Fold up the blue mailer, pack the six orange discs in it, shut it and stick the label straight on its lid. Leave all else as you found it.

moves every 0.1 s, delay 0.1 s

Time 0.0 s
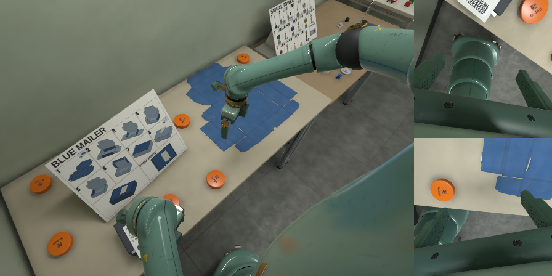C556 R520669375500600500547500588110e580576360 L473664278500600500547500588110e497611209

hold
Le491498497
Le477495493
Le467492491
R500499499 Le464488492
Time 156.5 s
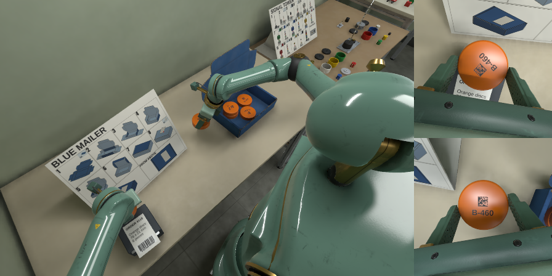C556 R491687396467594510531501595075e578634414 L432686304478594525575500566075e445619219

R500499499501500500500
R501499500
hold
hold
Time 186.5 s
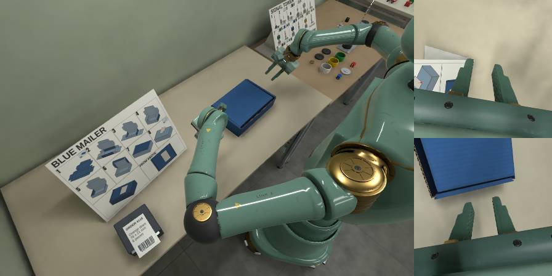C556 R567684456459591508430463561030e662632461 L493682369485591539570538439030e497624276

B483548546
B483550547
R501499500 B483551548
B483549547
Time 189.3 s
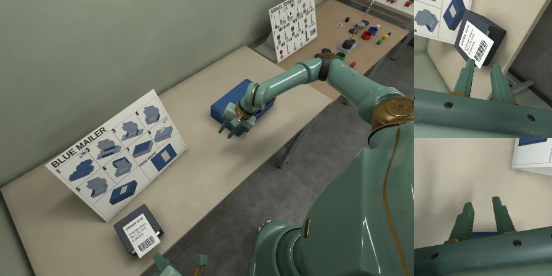C556 R514684375459591494413463534030e602632412 L466683267447562558551578464026e520630171

L492498498508508517500
L493499497508507515500
L496499498505505509500
L499500499502502504500
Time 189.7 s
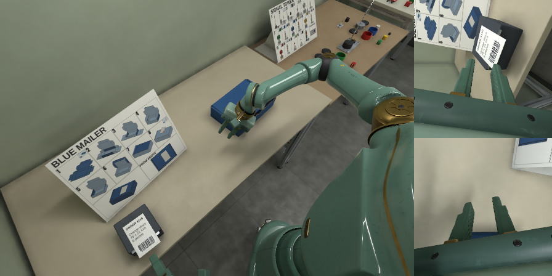C556 R514684375459591494413463534030e602632413 L462683266442542570528591468026e526635168

L500499500
hold
L500501501501500501500
L498512504505500504500
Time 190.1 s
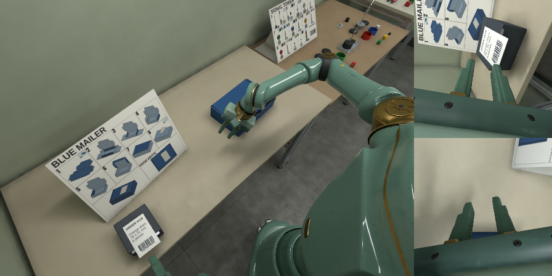C556 R514684375459591494413463534030e602632413 L462683266442539572524592469026e527637168

L497523507510500508500e520551511
L495530509512500509500
L492530510511500509500
L489526510509499507500
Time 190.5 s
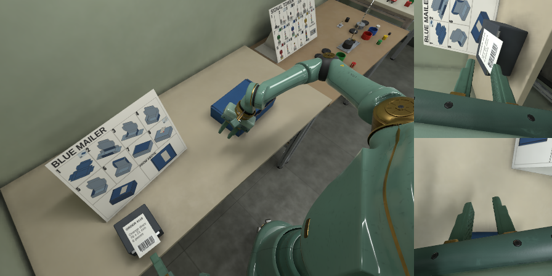C556 R514684375459591494413463534030e602632413 L461691270440525576515597480026e534655172

L487519514507498505500
L485510518
L485504519502499501500
L489500513
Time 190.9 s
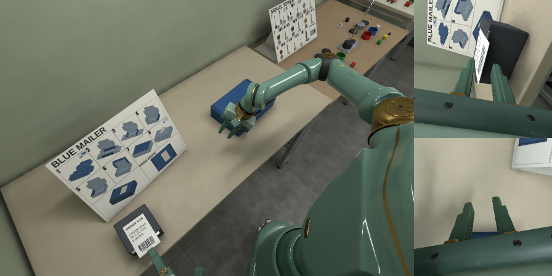C556 R514684375459591494413463534030e602632413 L455699275438513577508599490026e543675188

hold
hold
L501500499500500500474
L500500500
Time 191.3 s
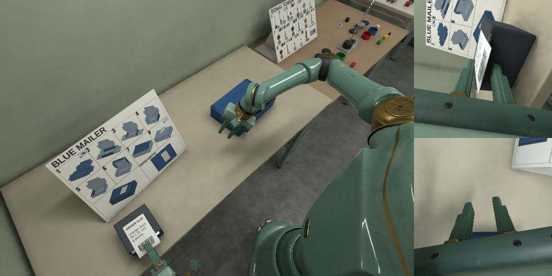C556 R514684375459591494413463534030e602632413 L452699279438512577508599491026e541676192

hold
hold
L500503500
L500498500
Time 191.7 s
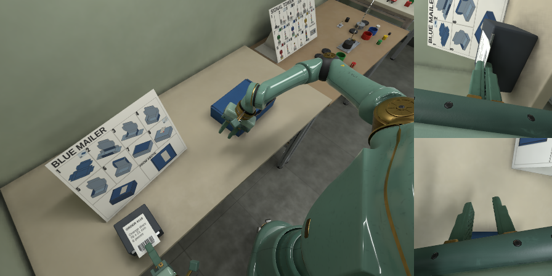C556 R514684375459591494413463534030e602632413 L452699278438511577507599491000e541676192

L501492499
L504476497
L508462495
L512462501500497500500
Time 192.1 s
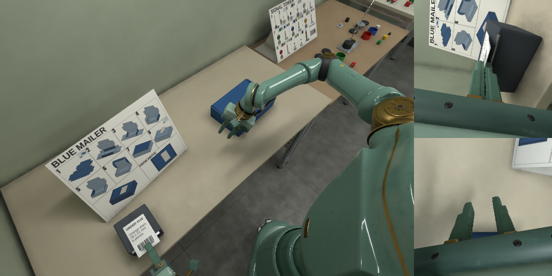C556 R514684375459591494413463534030e602632413 L453692278437512577507599491000e537669184

L516471512500495500500
L521482525499492499500
L525490534499490499500
L527496539499488499500
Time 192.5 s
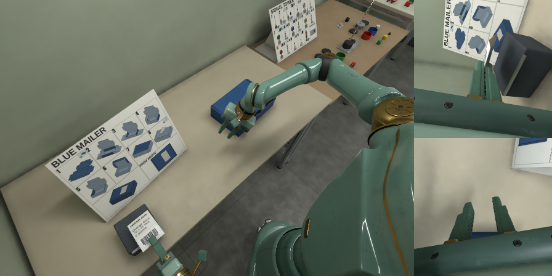C556 R514684375459591494413463534030e602632413 L459682283432513572509599491000e532662181

L527499540499488499500
L526500541499488499500
L526500542499488499500
L527498543499487499500
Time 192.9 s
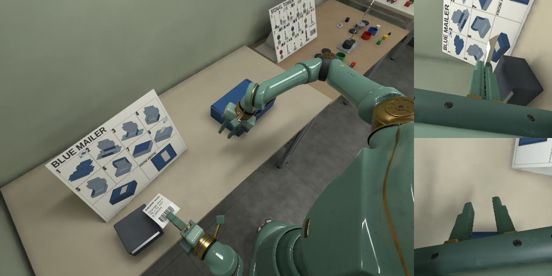C556 R514684375459591494413463534030e602632413 L471681300421515560512599491000e532673197

L527497543499487499500e522525564
L526498543499487499500e524517565
L525500543499488499500
L526501542500488499500
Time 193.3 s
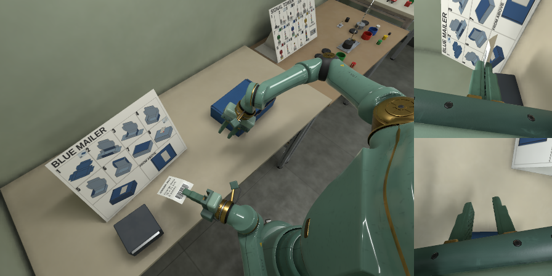C556 R514684375459591494413463534030e602632412 L482680318412517544515599492000e541684224

L527501540500488499500
L519499526500492499500
L508499510
L501500500
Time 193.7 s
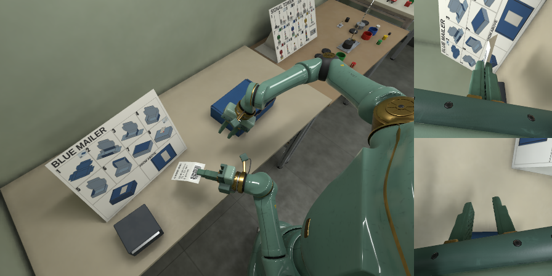C556 R514684375459591494413463534030e602632412 L491681334406518529517598494000e553685248

hold
hold
hold
B500499498
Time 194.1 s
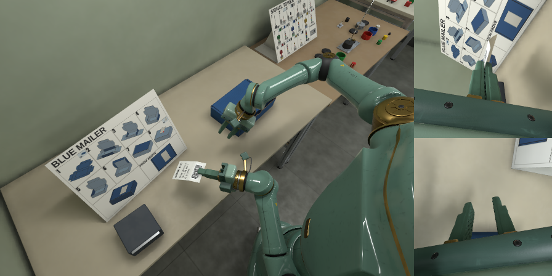C556 R514684375459591494413463534030e602632412 L492681334406519529518598495000e554685248

B502492489
B505481474
B508470459
L501500504499499500500 B510460446
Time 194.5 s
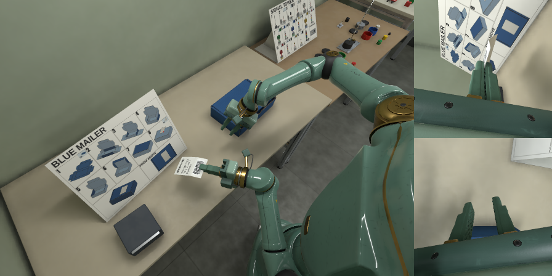C556 R518683381459591496415463537030e607632417 L494681341407519533518598494000e553685254

B511453437
B511448430
B511447428
B512447428
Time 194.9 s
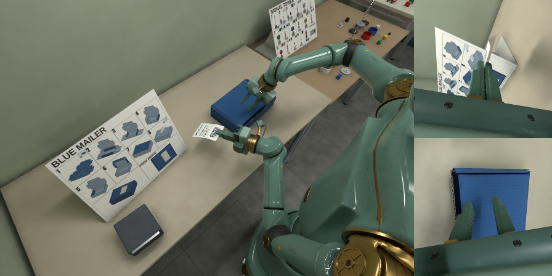C556 R542684417458591503423463551030e635632434 L511681381414519548516598491000e554685285

B511450432
B510456441
B508465453
B506475466
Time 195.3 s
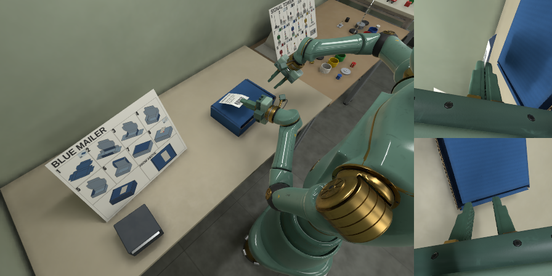C556 R575684449459591511434463565030e670632447 L538681420425519563514598487000e560685316

B504487482
hold
hold
L500499498500501500500
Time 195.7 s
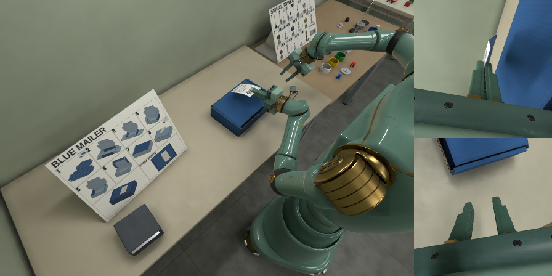C556 R587684457460591513438463570030e681632450 L548681431429519568513598487000e564685327

L501499500
hold
hold
hold
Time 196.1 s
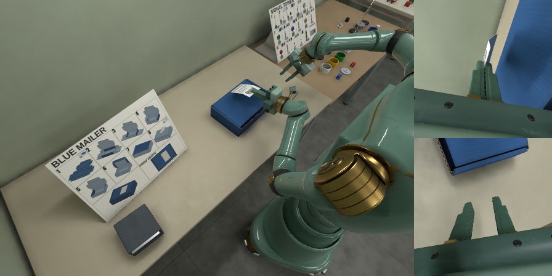C556 R587684457460591514438463570030e681632450 L548681431430519569513598486000e563685326

hold
R497500499500500500470 L500502499
R480501496498499497500 L499516497
R462503493496499494500 L499529495500499500500
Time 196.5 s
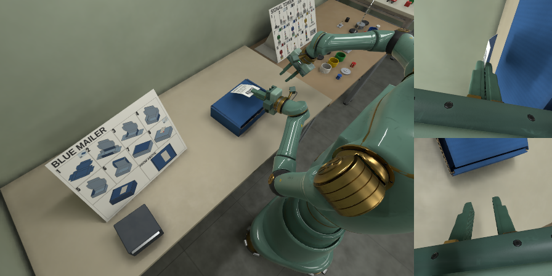C556 R586684457460591514438463569025e681632450 L548681431430519569513598487000e563685326

R452503492495499493500 L498531495
R452502491495499493500 L500525496
R453501490495498493500 L502519497
R453500489495498493500 L502515497
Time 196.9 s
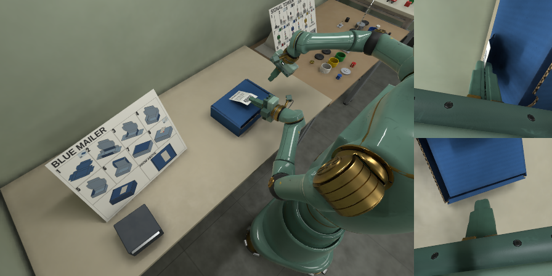C556 R568685454469595506434474571000e658634452 L547693429429519568513598487000e563686323

R452501489495499493500 L501509498
R452503490495499494500
R456507489495499494500
R461512488495499494500
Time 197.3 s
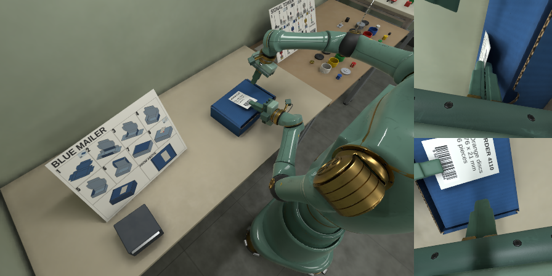C556 R548686449479598498430487570000e632633447 L548697428429519568513598487000e564686322

R468520485496499494500
R474526484496499494500
R485525489498499496500
R495521496
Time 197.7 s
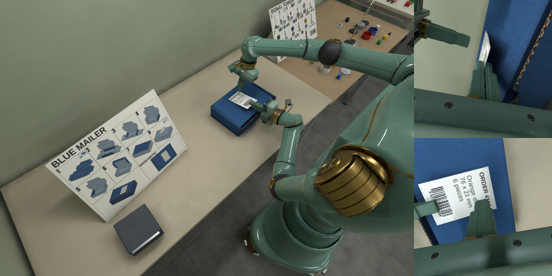C556 R534694443489599490428499570000e611633433 L548697428429519568513598487000e564686322

R500517501
R501514501
R500508500
L500500499500500500514
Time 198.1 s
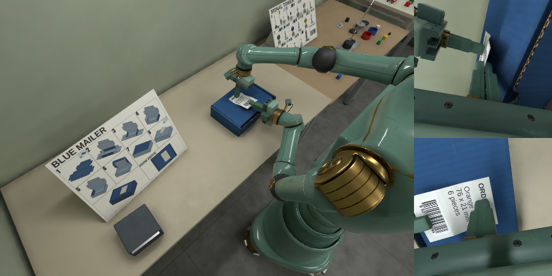C556 R533701442491599490428500569000e607636428 L548697429429519568513598487000e564686322

L500500499500500500509
hold
hold
L500500500
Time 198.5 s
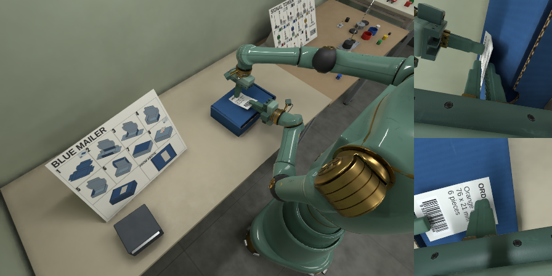C556 R533701442491599490428500569000e607636428 L548697428429519568513598487008e564686322

L503500497
L508500492
L514499485
R501504498499500500528 L519497481
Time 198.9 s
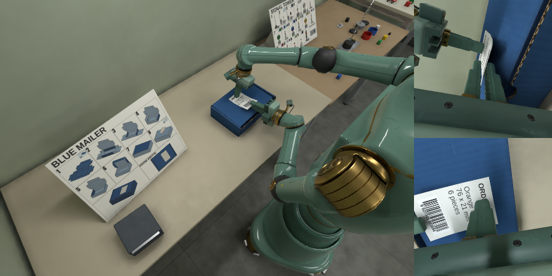C556 R533701442491599490428500569000e607636428 L550697427429519568513598487008e565687321

R507496493 L519488482e508504487
R515487486 L518480484
R523484479 L518475484
R527490474e532500524 L518476483
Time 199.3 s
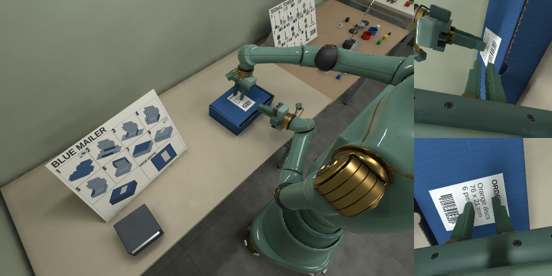C556 R535699439491599490428500569028e612636433 L557692419429519568514598486008e568689315

R520502481 L511484489
R508512492 L503494496
R501516499
R500515499
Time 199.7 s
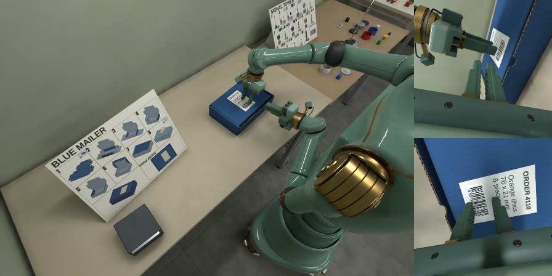C556 R543699432490599490428500569028e620638439 L562686414429519568514598486008e572690312

R501508499
R501506499
hold
hold
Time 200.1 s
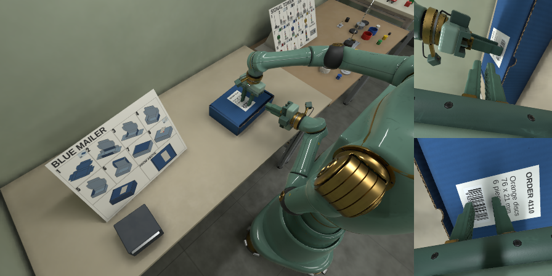C556 R542701432490599490428500569028e620639438 L562686414429519568513598487008e572690312

hold
hold
hold
L499500501
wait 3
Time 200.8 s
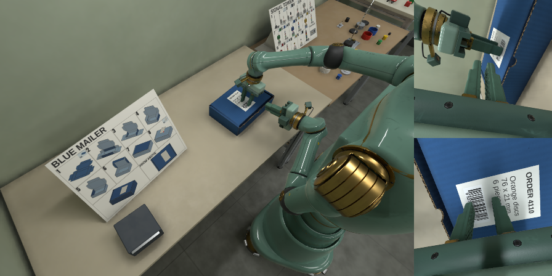C556 R542701432490599490428500569028e620639438 L562686415429519568513598487008e572690313

R504490502501501502500 L500485501
R507475505503501505540 L500472500e498498508
R515469510505501507540 L501477500e496497508
R525476513505501507534
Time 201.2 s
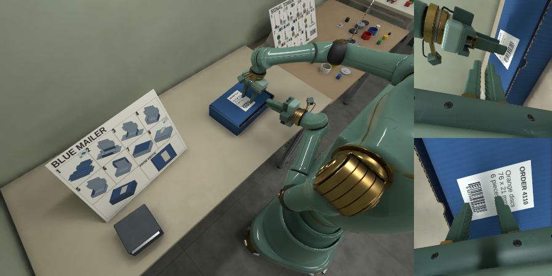C556 R544695434485599494429494570052e624637441 L562679415429519568514598487008e572689314

R533484517505502507500
R539488521505502507500 L500500500
R542491523505501507500
R542492523504501507500
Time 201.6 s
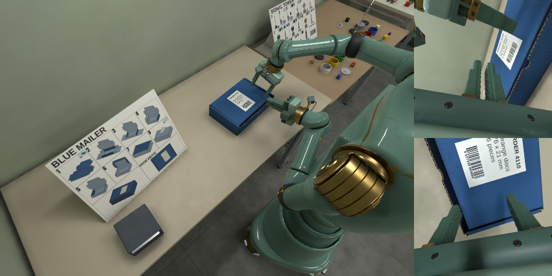C556 R558688442474597502432480571070e642635449 L562678415429519568513598487008e571689315

R542492523504501507500
R542492523505501507500
R541492523505501507500
R538493521505501506500
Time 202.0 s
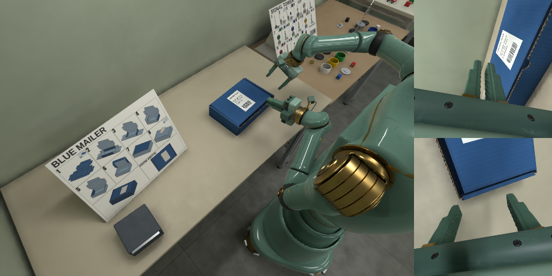C556 R576685452464593509436468570070e666634452 L562678415429519568513598487008e571689315

R524495514
R509498505
R500500500500500500500
hold
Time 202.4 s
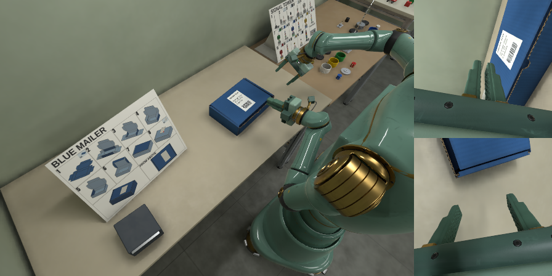C556 R584683457460591513438463569070e679632450 L562678415429519568513598487008e571689315

hold
hold
hold
hold
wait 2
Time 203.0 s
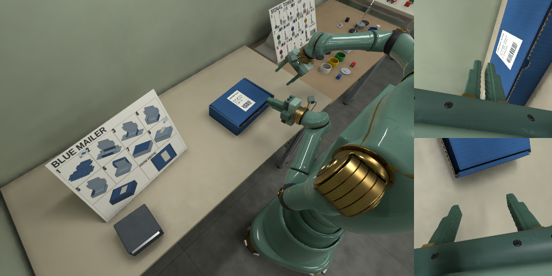C556 R584684456460591513438463569070e679632450 L562678415429519568513598487008e571689315

Le494500502
Le484498507
Le477496511
L500498500500500500540e477494512
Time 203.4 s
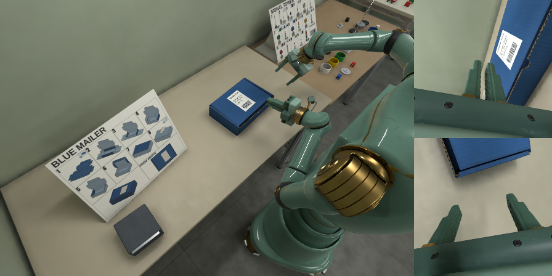C556 R584683456460591513438463569070e679632450 L562678415429519568513598487008e568689316

L500492500500500500540e486495510
L500485499500500500540e496497507
R500500499 L501482499500500500522
L501484499e507500503
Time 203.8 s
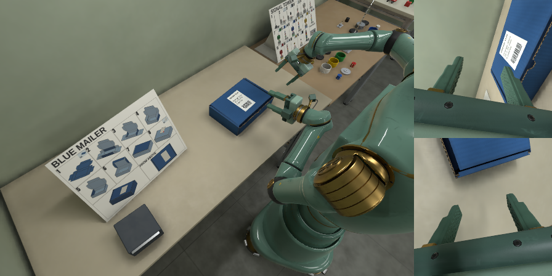C556 R584684456460591513438463569070e679632450 L562674415429519568513598487070e562687320

L500489499e507501501
hold
hold
hold
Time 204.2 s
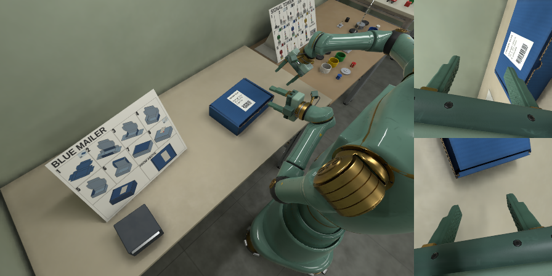C556 R584684456460591513438463569070e679632450 L562670414429519568513598486070e564687321

hold
hold
hold
hold
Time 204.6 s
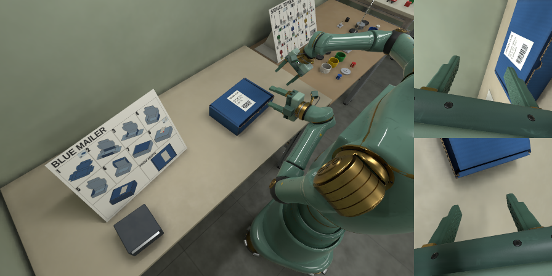C556 R584684456460591513438463569070e679632450 L562670414429519568513598487070e564687321

hold
hold
hold
hold
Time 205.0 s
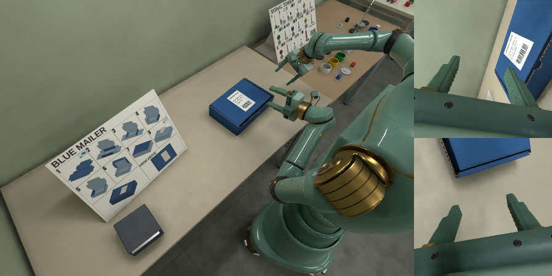C556 R584684456460591513438463569070e679632450 L562670414429519568513598487070e564687321

done
